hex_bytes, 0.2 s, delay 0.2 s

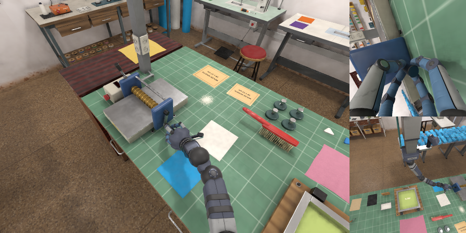R -18 645 443, -41 47 78, -62 49 -61, 16, tips 0 -16 147, 20 -1 147, 0 15 146, -17 0 146. Base. Head -44 51. Camera 1550, 0 78 63, 100 0 0

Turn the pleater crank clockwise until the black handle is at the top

78D8607B37F57C79C8FEE8008167F07D78087E68057EE7F78117F77F3800800800800800
